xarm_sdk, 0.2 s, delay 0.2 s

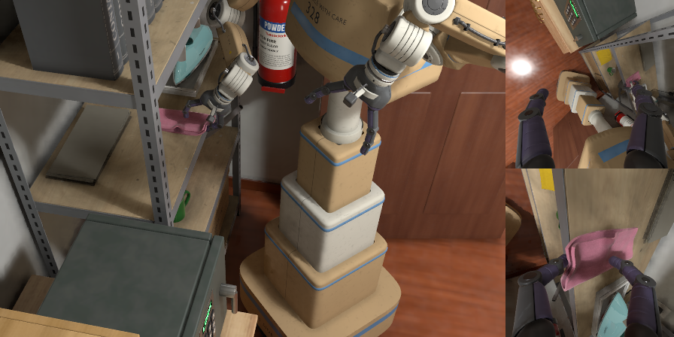R 346 -269 979, 31 -47 -83, 59 -59 56, 60, tips 0 -38 146, 0 38 147. L 350 339 1411, 22 -34 -91, 29 -87 39, 126, tips 0 75 146, 0 -74 147. Camera 1008 1009 2200, -40 -59 -70, -83 55 1
right.set_servo_cartesian([345.7, -268.7, 979.3, 146.0, 5.1, 41.4])
right.set_gripper_position(403)
right.move_thumb(0.0, -38.3, 145.9)
right.move_index(0.0, 38.1, 146.8)
left.set_servo_cartesian([350.1, 338.6, 1411.0, 156.7, -5.5, 20.6])
left.set_gripper_position(850)
left.move_thumb(0.0, 74.6, 146.0)
left.move_index(0.0, -74.1, 146.5)

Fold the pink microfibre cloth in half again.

right.set_servo_cartesian([345.9, -268.1, 988.1, 146.1, 5.1, 41.4])
right.set_gripper_position(405)
right.move_thumb(0.0, -38.6, 145.9)
right.move_index(0.0, 38.1, 146.9)
left.set_servo_cartesian([350.0, 338.7, 1411.0, 156.7, -5.5, 20.6])
